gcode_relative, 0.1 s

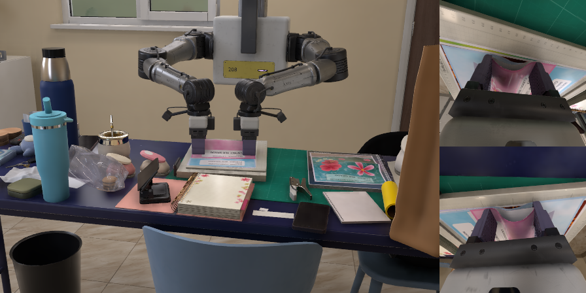R 653 -77 800, 2 1 -100, -99 -17 -2, 64. L 628 73 800, 1 0 -100, 99 17 1, 66. Camera 1995 237 1244, -94 -17 -31, -19 98 1

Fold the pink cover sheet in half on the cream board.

T1 G91 G1 X0.0 Y0.0 Z0.0 A0.0 B0.0 C0.0 S63.7
T2 G91 G1 X0.0 Y0.0 Z0.0 A-0.1 B-0.1 C0.1 S65.2
